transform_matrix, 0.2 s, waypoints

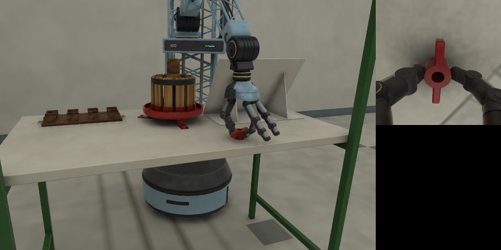R 811 337 770, 1 3 -100, 48 88 3, 32, tips 0 -30 175, 30 118 162, 0 25 177, -30 113 167. Base. Camera 1792 330 1063, -95 -17 -28, -19 98 2
matrix: -0.876 0.482 0.011 0.811 0.482 0.875 0.034 0.337 0.007 0.035 -0.999 0.770; gripper: 0.032; thumb: 0.000 -0.030 0.175; index: 0.030 0.118 0.162; middle: 0.000 0.025 0.177; ring: -0.030 0.113 0.167
base: 0.000 0.000 0.000

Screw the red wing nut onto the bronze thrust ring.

matrix: -0.876 0.482 0.012 0.811 0.482 0.875 0.034 0.337 0.006 0.035 -0.999 0.778; gripper: 0.017; thumb: 0.000 -0.012 0.170; index: 0.030 0.110 0.168; middle: 0.000 0.001 0.168; ring: -0.030 0.110 0.169
